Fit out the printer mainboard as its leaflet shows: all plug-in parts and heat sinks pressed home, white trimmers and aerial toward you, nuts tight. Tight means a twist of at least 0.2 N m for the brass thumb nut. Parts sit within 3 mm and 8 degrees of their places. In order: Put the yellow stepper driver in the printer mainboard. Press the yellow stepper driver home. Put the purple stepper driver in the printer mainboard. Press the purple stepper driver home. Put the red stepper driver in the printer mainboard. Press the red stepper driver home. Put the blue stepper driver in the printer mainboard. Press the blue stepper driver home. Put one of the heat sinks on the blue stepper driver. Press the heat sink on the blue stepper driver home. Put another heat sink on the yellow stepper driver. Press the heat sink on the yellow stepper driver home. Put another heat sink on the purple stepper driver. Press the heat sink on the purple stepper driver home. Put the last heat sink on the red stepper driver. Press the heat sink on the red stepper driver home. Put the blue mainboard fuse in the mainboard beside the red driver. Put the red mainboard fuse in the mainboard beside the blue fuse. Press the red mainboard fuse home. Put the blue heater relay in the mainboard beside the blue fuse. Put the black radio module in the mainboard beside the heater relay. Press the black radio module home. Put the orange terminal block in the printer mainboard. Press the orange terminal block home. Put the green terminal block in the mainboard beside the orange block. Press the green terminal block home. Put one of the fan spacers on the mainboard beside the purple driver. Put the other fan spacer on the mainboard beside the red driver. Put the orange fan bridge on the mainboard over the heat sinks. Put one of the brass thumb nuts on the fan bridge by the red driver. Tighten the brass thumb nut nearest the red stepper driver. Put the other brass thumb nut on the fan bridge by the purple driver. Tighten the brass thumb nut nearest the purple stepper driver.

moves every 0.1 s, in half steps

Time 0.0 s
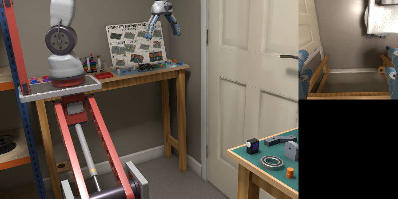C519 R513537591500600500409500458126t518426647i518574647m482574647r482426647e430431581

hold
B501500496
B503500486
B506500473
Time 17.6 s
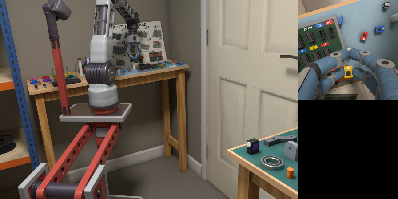C519 R473585730500598483402497480000t518495646i518508646m482514647r482486647e445486658

R572502503481476488500
R569506502479476489500
R561520505479478489500
R551534504480482491500
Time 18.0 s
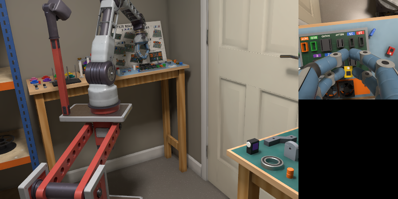C519 R488587730512594469407500463000t518495646i518508646m482514647r482486647e450492668

R532536502487488494500
R512532500
R503518501
hold
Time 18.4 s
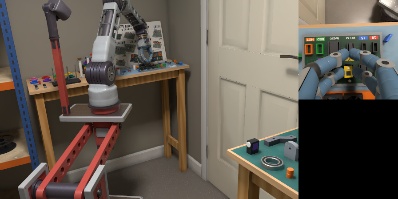C519 R493594731516592465409500458000t518495646i518508646m482514647r482486647e452495673

hold
hold
R496508500
R494514501498502501500
R496514500
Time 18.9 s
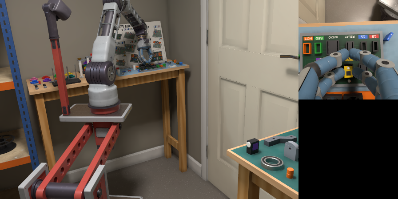C519 R492595731516592464409500459000t518495646i518508646m482514647r482486647e452496673

R500508500
R500506500
R500506500
hold
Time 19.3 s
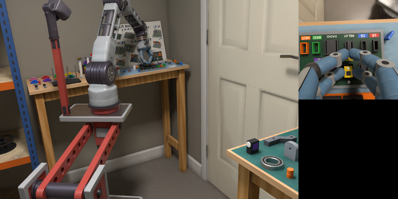C519 R492597731515592464409499459000t518495646i518508646m482514647r482486647e453496674

hold
hold
Rt500500499i500498499m500495498r500505499
Rt500495500i500503500m500499499r500501499
Rt500489500i500509500m500503499r500497499
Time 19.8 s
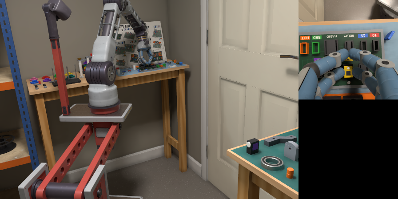C519 R492597731515592464409499459000t518493646i518508646m482514647r482486647e453496674

Rt500488501i500510501m500505500r500496500
Rr500496501
hold
Rt500499500i500502500m500501500r500499500
